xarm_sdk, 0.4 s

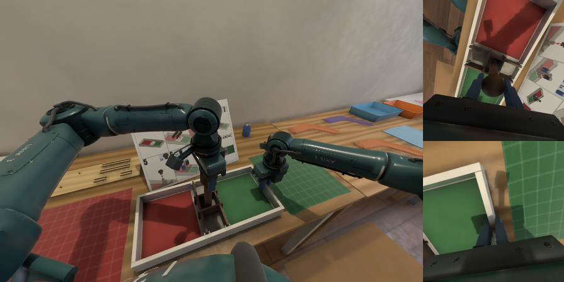R 476 -118 36, 0 0 -100, 50 -87 0, 10. L 362 79 166, 0 0 -100, 78 63 0, 42. Base. Camera 114 17 507, 78 16 -61, 20 -98 0
right.set_servo_cartesian([476.2, -118.1, 36.1, 180.0, -0.1, 30.0])
right.set_gripper_position(76)
left.set_servo_cartesian([361.6, 78.8, 166.0, 179.9, 0.1, 128.7])
left.set_gripper_position(324)
base.move(0.0, 0.0, 0.0)

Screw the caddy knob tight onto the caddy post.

right.set_servo_cartesian([476.1, -118.3, 36.2, 179.9, 0.0, 30.1])
right.set_gripper_position(0)
left.set_servo_cartesian([362.8, 79.2, 164.9, 180.0, 0.1, 109.3])
left.set_gripper_position(248)
